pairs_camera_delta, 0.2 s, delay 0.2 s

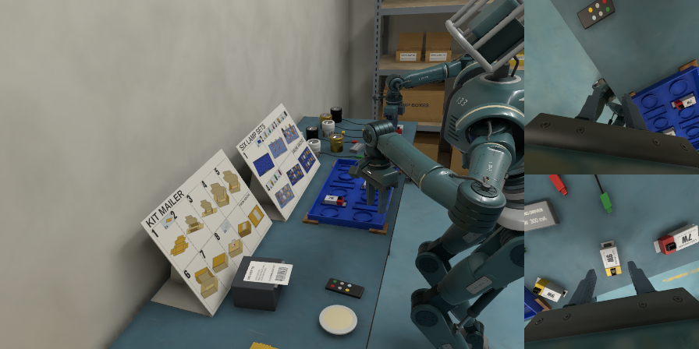R 564 -194 1823, 10 88 47, 55 -44 71, 56. L 307 81 1133, 10 88 47, -38 -40 83, 39. Base. Camera 1605, -10 -88 -47

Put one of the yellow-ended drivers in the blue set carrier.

R: position x=+1 y=+5 z=+3 rotation rx=+0.1 ry=+0.0 rz=+0.1 | L: position x=+0 y=+0 z=+0 | base forward=+0 left=+0 turn_left=+0.0
